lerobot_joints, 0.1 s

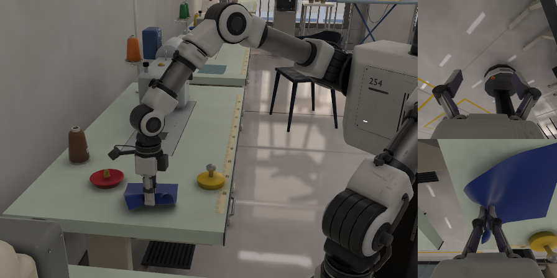R joints 119 13 77 -7 -40 42, 645 -346 37, 3 3 -100, -74 -67 -4, 2. L joints 121 0 68 0 -52 0, 679 249 98, 0 0 -100, 0 -100 0, 96. Torso joints 589. Camera 1109 481 635, -57 -71 -41, -79 62 1
{"right_j1.pos": 119.0, "right_j2.pos": 12.6, "right_j3.pos": 77.2, "right_j4.pos": -6.6, "right_j5.pos": -39.9, "right_j6.pos": 42.0, "right_grip.pos": 2, "left_j1.pos": 120.6, "left_j2.pos": 0.0, "left_j3.pos": 68.2, "left_j4.pos": 0.0, "left_j5.pos": -52.1, "left_j6.pos": 0.0, "left_grip.pos": 100, "t1.pos": 588.9}

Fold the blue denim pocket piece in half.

{"right_j1.pos": 121.7, "right_j2.pos": 15.3, "right_j3.pos": 80.9, "right_j4.pos": -4.5, "right_j5.pos": -36.5, "right_j6.pos": 38.3, "right_grip.pos": 0, "left_j1.pos": 120.5, "left_j2.pos": 0.0, "left_j3.pos": 68.2, "left_j4.pos": 0.0, "left_j5.pos": -52.2, "left_j6.pos": 0.0, "left_grip.pos": 100, "t1.pos": 588.8}
